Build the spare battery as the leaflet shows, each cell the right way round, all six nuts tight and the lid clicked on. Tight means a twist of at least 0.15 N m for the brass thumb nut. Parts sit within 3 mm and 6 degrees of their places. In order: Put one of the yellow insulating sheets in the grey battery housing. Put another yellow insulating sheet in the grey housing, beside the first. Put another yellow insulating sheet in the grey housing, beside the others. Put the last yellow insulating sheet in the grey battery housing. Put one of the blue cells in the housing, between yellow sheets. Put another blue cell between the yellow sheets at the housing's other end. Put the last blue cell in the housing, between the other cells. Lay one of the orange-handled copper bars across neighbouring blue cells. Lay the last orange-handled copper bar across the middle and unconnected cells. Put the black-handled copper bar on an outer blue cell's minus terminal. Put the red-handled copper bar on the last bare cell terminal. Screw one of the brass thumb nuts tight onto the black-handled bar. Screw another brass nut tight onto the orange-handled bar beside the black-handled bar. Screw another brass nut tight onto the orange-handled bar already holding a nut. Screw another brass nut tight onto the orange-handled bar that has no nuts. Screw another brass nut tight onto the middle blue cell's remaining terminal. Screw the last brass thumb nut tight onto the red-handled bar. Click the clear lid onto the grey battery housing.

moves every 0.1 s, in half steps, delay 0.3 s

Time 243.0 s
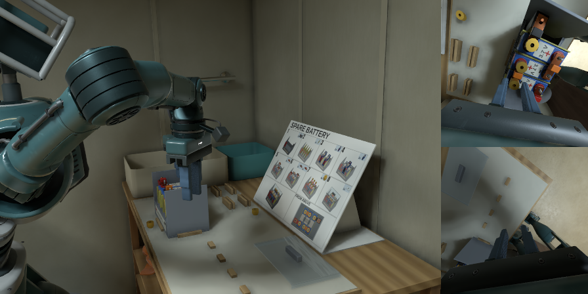C513 R484571454499600500457500410028e465507382 L470589548500600502411501454021e410519591

hold
L500500500500544500500
L500500500500588500500e497508506
L500500500500604500500
L500500500500604500500
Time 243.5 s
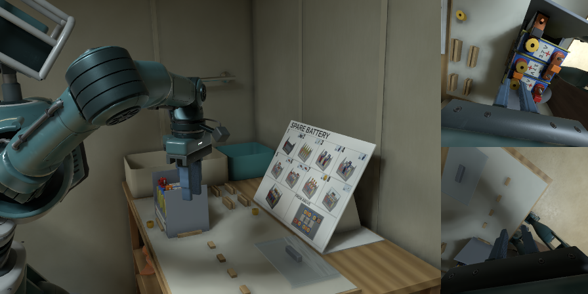C513 R484571454499600500457500410028e465507382 L470589548500600502406501467020e410520591

L500500500500604500500e501514504
L500500500500604500500
L500500500500604500500e500508503
L501500501500604500500
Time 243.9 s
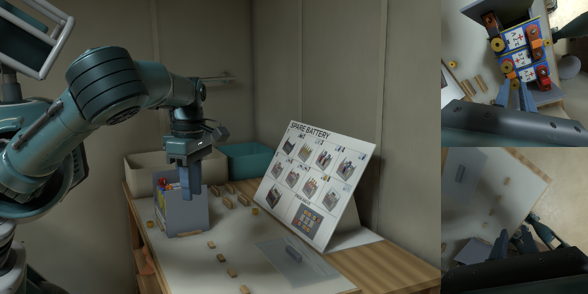C513 R484571454499600500457500410028e465507382 L469589548500600502410499544020e410523592

L501500501499602501500
L501500501500602500500e501508501
L501500501500604500500
L501500501500604500500
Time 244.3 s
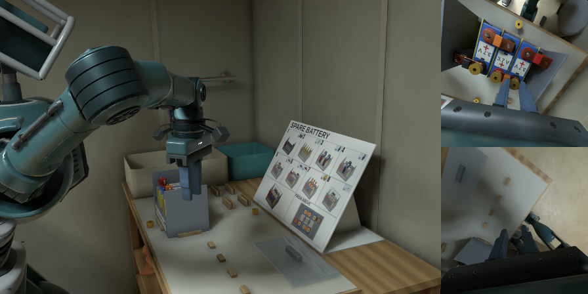C513 R484571454499600500457500410028e465507382 L469589548500600502468498595020e410525593

L501500501500604500500e500510503
L500500500500604500500
L500500500500604500500e497504503
L500500500500604500500
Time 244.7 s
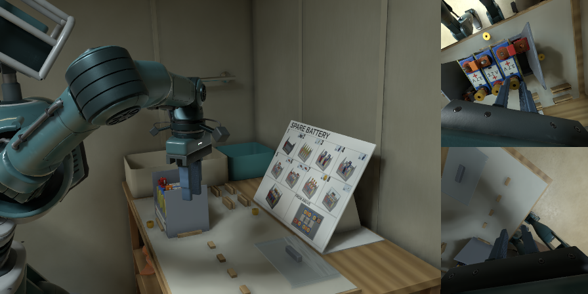C513 R484571454499600500457500410028e465507382 L469589548500600502546498589020e410527594

L500500500500604500500
L500500500500604500500e501508501
L499500501500604500500
L499500501500604500500
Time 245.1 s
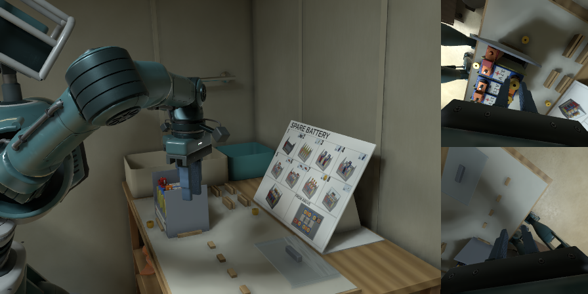C513 R484571454499600500457500410028e465507382 L470589548500600502596499530020e410529594

L499500501500604500500e500502500
L499500501501602501500
L499500501501602501500
L499500501501606501500
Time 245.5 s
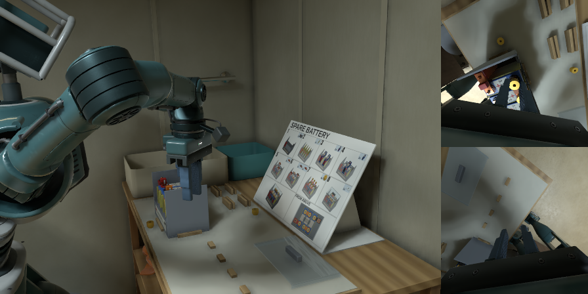C513 R484571454499600500457500410028e465507382 L470589548501600502588500452020e410531594

L499500501501606501500e499502501
L497502503500598503500
L497502503501560501500
L497502503500522500500
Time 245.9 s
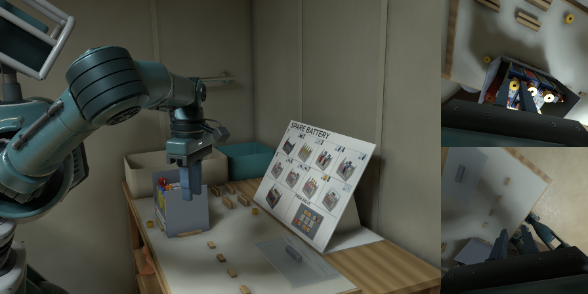C513 R484571454499600500457500410028e465507382 L470589548501600502528502404019e410532595

hold
hold
L497502503501502501514
L497502503501502501509
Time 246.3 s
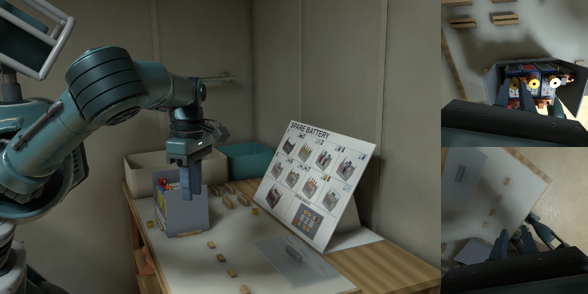C513 R484571454499600500457500410028e465507382 L470589548501600502503502400019e410533595

hold
hold
hold
hold
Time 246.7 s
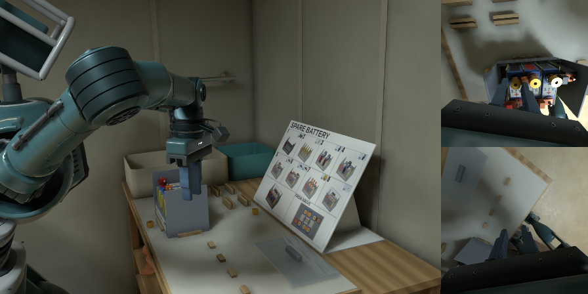C513 R484571454499600500457500410028e465507382 L469590548500600502502502400028e410533595

L503480500
L506462500500494500508
L523452497499470499500
L541456496496442496500e519472482
L558488494494420494500
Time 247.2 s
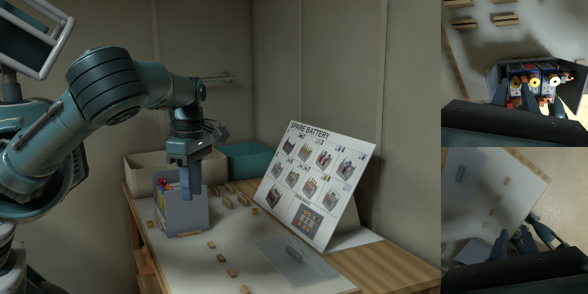C513 R484571454499600500457500410028e465507382 L470585548501600502504502400030e410531594

L567524494494408494500
L569544494492404494500
L569546494490402496500e539518474
L569548494489402497500e539518471
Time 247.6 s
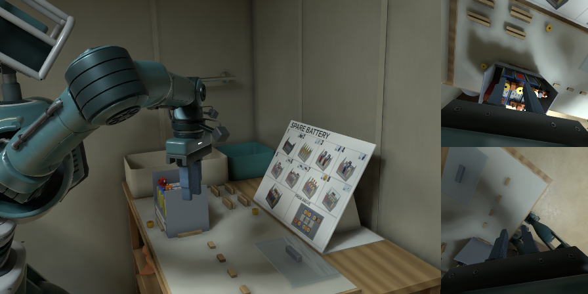C513 R484571454499600500457500410028e465507382 L482582547504600500556497418036e416529590

L569548494487402496500e536520471
L569548494486402497500
L571546495484402498500
L571548492484402498500
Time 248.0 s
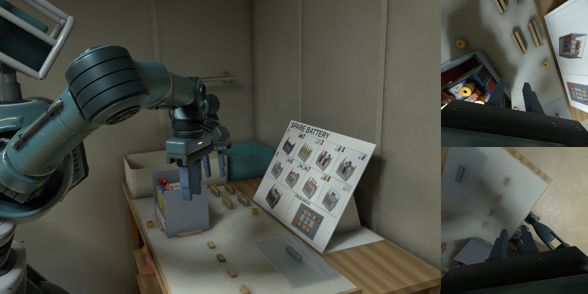C513 R484571454499600500457500410028e465507382 L497593545510599496597490478036e425534584

L569548494482402498500e537532458
L568548495480406500500e537532452
L562546495482412501500e535532450
L544540496489440500500
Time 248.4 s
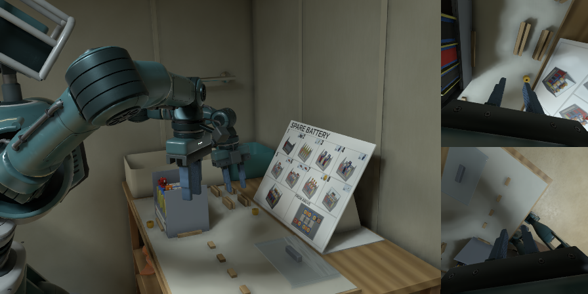C513 R484571454499600500457500410028e465507382 L511602544515599493589490544036e431539577

L523532497493470498500
L508520500496488499500
L503508500
L500504500
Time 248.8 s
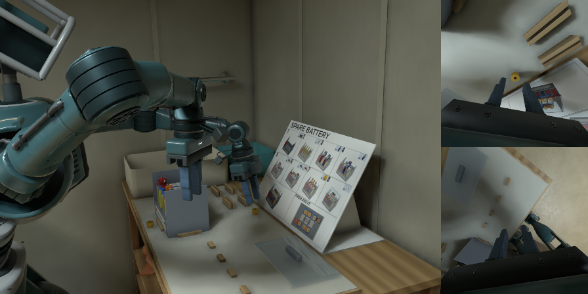C513 R484571454499600500457500410028e465507382 L523611543520598490552498585036e439547566

L500502500500500500500
hold
hold
hold
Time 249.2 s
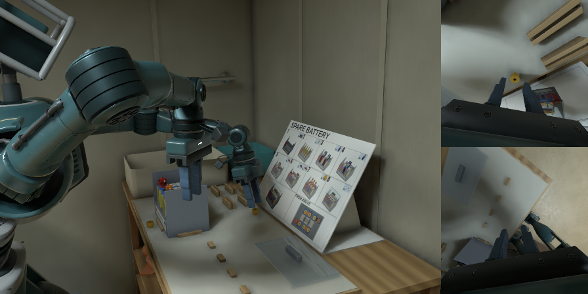C513 R484571454499600500457500410028e465507382 L523613543520597490551498586036e439548566

L500510500
L500520500
L500524500
L500520500
L500512500
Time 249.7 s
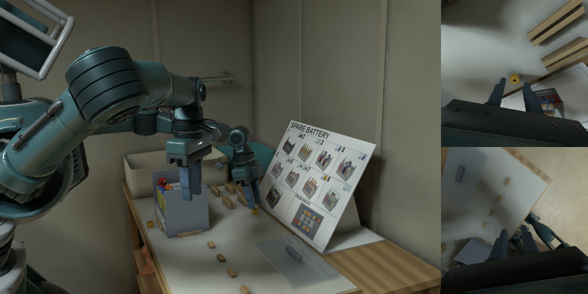C513 R484571454499600500457500410028e465507382 L523615543520597490551499586036e439549565

hold
hold
L500500500501500501464
hold
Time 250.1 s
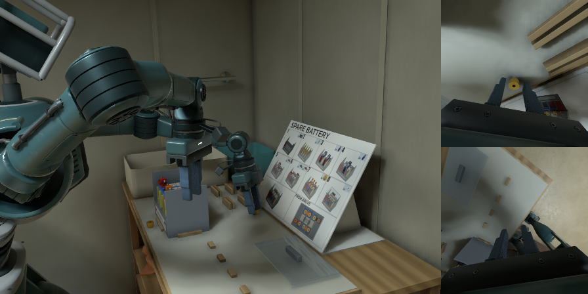C513 R484571454499600500457500410028e465507382 L523618543520597490551498586036e439551565

hold
hold
L500500500
hold
hold
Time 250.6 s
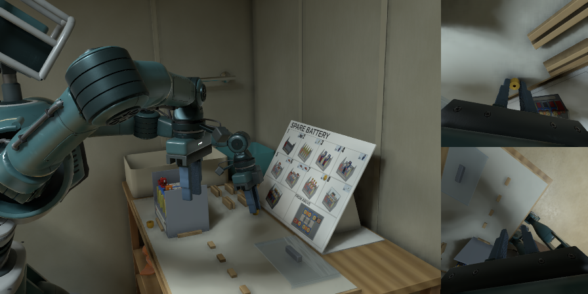C513 R484571454499600500457500410028e465507382 L523618543519598491551498586019e440551564

hold
L500484500
L499464499500498500500
L492438497500492500500
Re501500501 L483420494499484501500e490446521
L470414490498468507500
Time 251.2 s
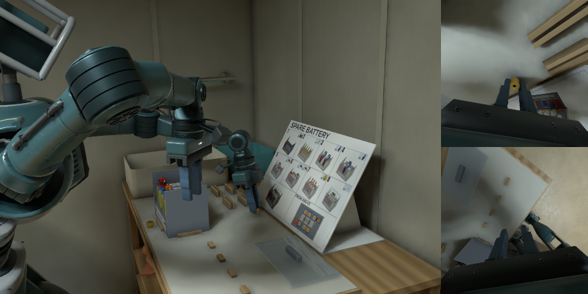C513 R484571454499600500457500410028e465507382 L523614543520598491550498587019e439549565

L454416484497452511500
L437430478497434511500
L423444475498420513500e471440525
L415458473501414513500e473444518
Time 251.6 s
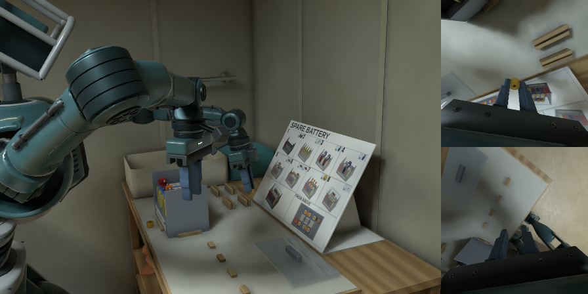C513 R484571454499600500457500410028e466507382 L518598541518598494533500594019e437540569

L413464471501410510500e474448514
L413466471503410509500e474450508
L411466472504410507500e477450503
L413466471506408503500e477448497
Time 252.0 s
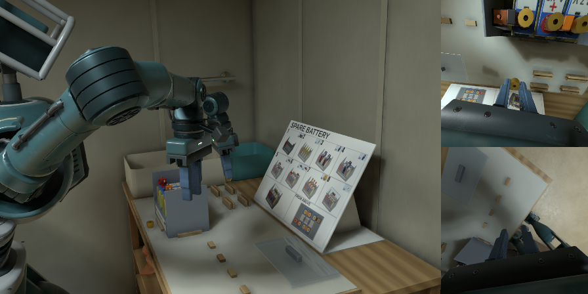C513 R484571454499600500457500410028e466507382 L498586535512599504465500594019e429524576

L411466472508408500500e479448493
L411470472510410499500e480450486
L414478472511412497500e483452483
L427510476510424496500e493470482
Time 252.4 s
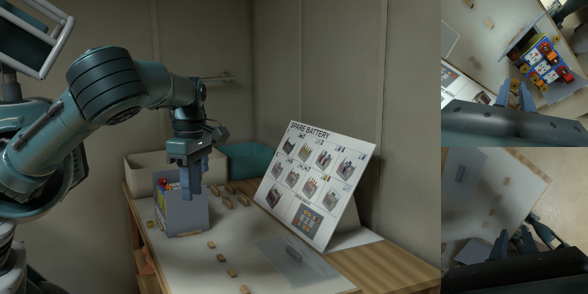C513 R484571454499600500457500410028e466507382 L478578529505599515413497549019e424512575

L445540481507442496500e506488483
L469546488504466499500
L489534494
L496522499500498500500
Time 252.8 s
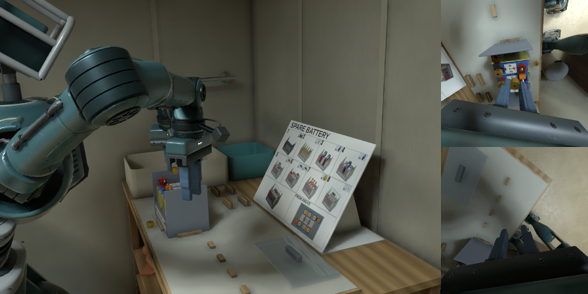C513 R484571454499600500457500410028e466507382 L463580525499597523400500494019e422505572

L500510500
hold
hold
hold
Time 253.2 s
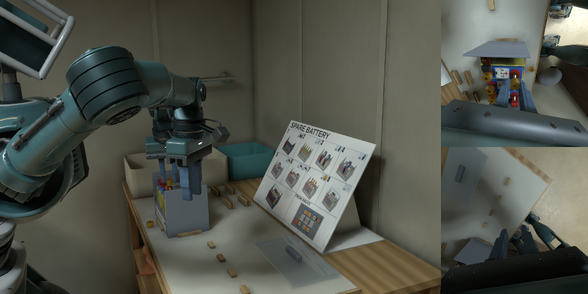C513 R484571454499600500457500410028e466507382 L461585524498597524401501489019e424507571

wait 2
L500504503
L500510503
L500510503
L500508500
L500508500
L500508500
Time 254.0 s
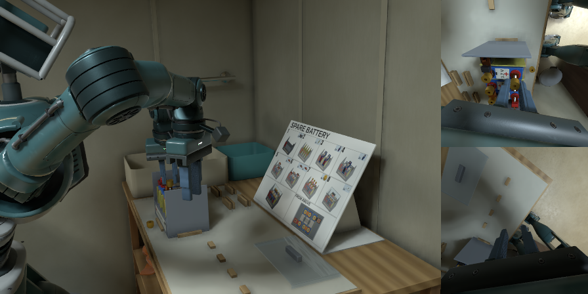C513 R484571454499600500457500410028e466507382 L461587524498597524401501489019e424508572

hold
hold
hold
L500504500
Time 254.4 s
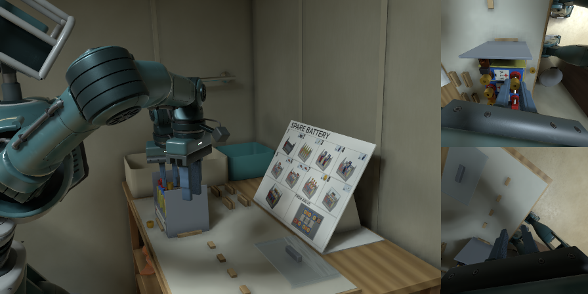C513 R484571454499600500457500410028e466507382 L461588525498597524401501489019e425508571

L500506500501500501514
L500504500501500501509
hold
hold
hold
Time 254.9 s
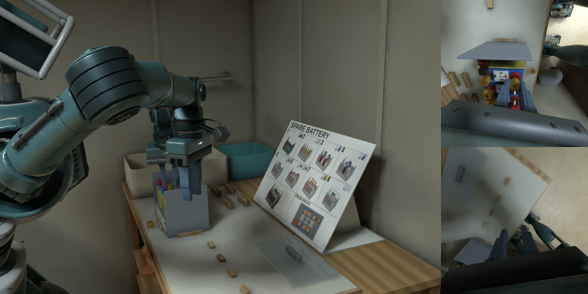C513 R484571454499600500457500410028e466507382 L461589525498597524401500489026e425509571

hold
L500500500492496497500
L500498500483494497500
L499498501480494497500
L500498500480496497500
L501498499482496498500
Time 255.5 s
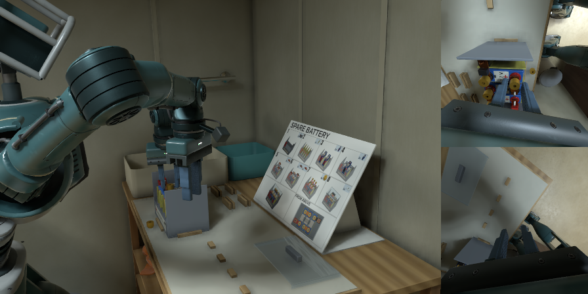C513 R484571454499600500457500410028e466507382 L461589524499598520401501487028e423510574

L500498500483494497500
L500500500490496498500
L500500500
L500500500500500500500
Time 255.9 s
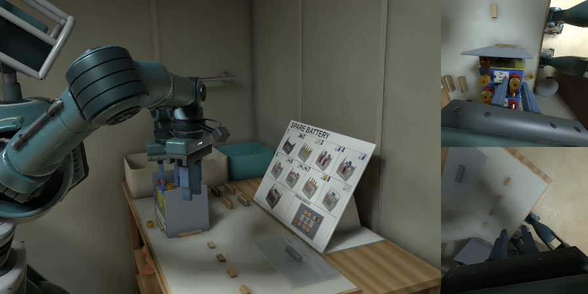C513 R484571454499600500457500410028e466507382 L461589524500600506401501484028e419513581

L500500500500500500472
hold
hold
hold
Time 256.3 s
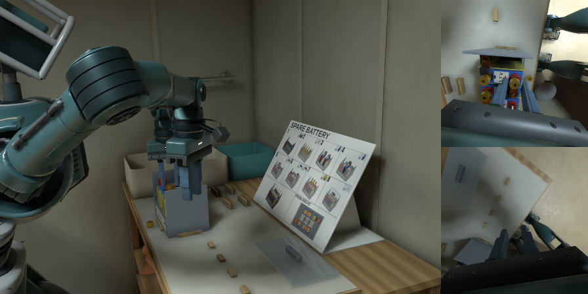C513 R484571454499600500457500410028e466507382 L461589524500600503402501482028e418513582

hold
hold
L501500501500546500500e500504503
L501500501500592500500
L501500501500608500500
